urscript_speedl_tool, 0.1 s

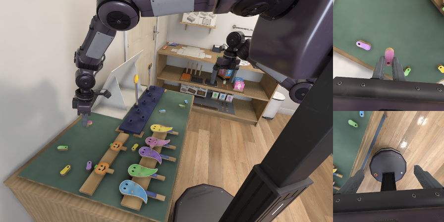R 337 344 826, 0 100 0, 94 0 33, 110. L -309 503 584, -15 99 -5, 31 0 -95, 15. Base. Camera 1383, 6 57 82, 99 -11 0

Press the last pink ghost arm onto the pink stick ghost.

speedl(in_tool([0.000, 0.000, 0.000, 0.00, 0.00, 0.00]), a=5) # right
rq_move(0) # right
speedl(in_tool([0.140, 0.069, -0.022, -0.09, -0.01, -0.65]), a=5) # left
rq_move(254) # left
set_base([0.000, 0.000, 0.00])
